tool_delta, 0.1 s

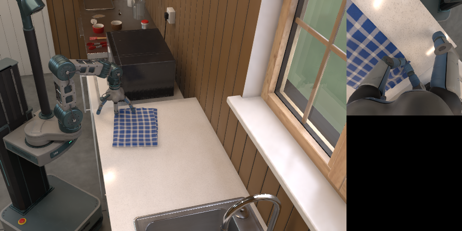R -262 1223 1599, -1 100 0, -17 0 99, 0, tips 0 -9 158, 97 0 156, 0 10 158, -98 0 156. Camera 1250, 3 61 79, 100 -5 0

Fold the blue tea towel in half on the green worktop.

R494497484500500500499t500512494i500500500m500483490r500500500
